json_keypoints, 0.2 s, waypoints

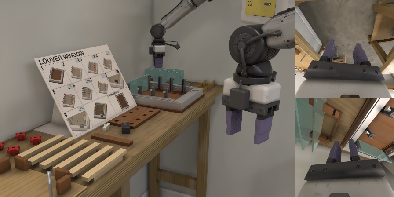R 297 -709 129, 0 0 -100, -6 100 0, 24. L 266 400 200, 0 1 -100, -57 82 1, 52. Base. Camera 527 1003 453, -10 -95 -28, -99 10 0
{"right": {"points": [297.1, -709.1, 248.8, 298.6, -731.4, 128.8, 296.0, -687.0, 128.8]}, "left": {"points": [265.4, 399.4, 320.3, 244.9, 429.9, 200.5, 286.3, 370.9, 200.1]}, "base": [0.0, 0.0, 0.000]}

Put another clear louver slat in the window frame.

{"right": {"points": [282.5, -724.7, 247.8, 280.5, -746.9, 127.8, 284.8, -702.7, 127.8]}, "left": {"points": [265.4, 399.4, 320.3, 244.9, 429.9, 200.5, 286.4, 370.9, 200.1]}, "base": [0.1, 0.1, 0.000]}
